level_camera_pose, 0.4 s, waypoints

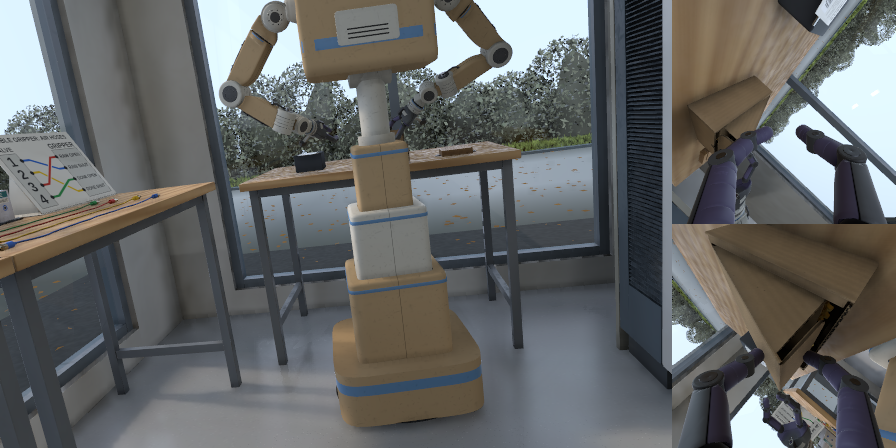R 203 75 1975, -66 62 43, 3 59 -80, 45, tips 0 -31 146, 0 30 147. L -19 35 1962, 50 23 83, -51 -70 50, 26, tips 0 22 146, 0 -21 147. Base. Camera 1004, -3 20 98, 99 13 0
R551519744434562543503559420045t500500500i500500500 L495509741550523583449430550026t500500500i500500500 B500500500

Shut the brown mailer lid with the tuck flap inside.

R551520743435566536503550414042t500501500i500499500 L490505740557515581471412538026
